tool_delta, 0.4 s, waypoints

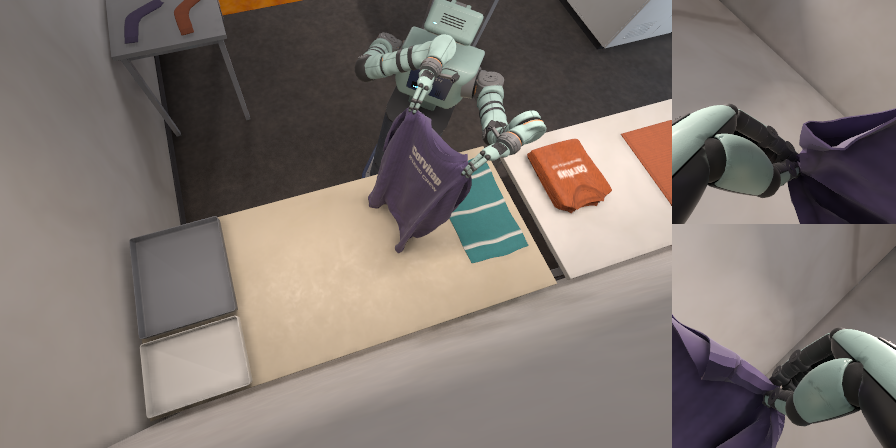R 253 780 653, -36 70 -61, -35 -71 -61, 0, tips 15 38 103, 19 48 106, 5 44 104. L 388 780 438, -55 71 -45, 55 71 45, 0, tips 14 -43 102, 19 -50 107, 7 -44 105. Base. Camera 1430, 2 94 34, 100 -3 0

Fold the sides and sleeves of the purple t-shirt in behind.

R488497533t503529483i496476487m499491495 L504498537500500500500t503475484i497527486m498510494
